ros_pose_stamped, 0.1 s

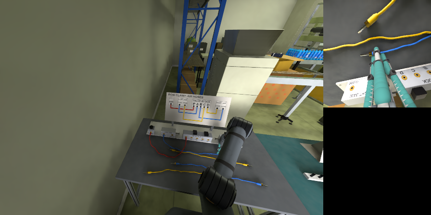R 609 -212 16, 0 1 -100, -51 86 0, 21. Base. Camera 27 184 856, 80 14 -58, 17 -99 0
pose: {position: {x: 0.6094, y: -0.2121, z: 0.0162}, orientation: {x: -0.266, y: 0.964, z: 0.003, w: 0.001}}
gripper: {position: 0.0210}
base: {forward: 0.0000, left: 0.0000, turn_left: 0.000}

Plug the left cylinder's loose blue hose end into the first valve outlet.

gripper: {position: 0.0126}
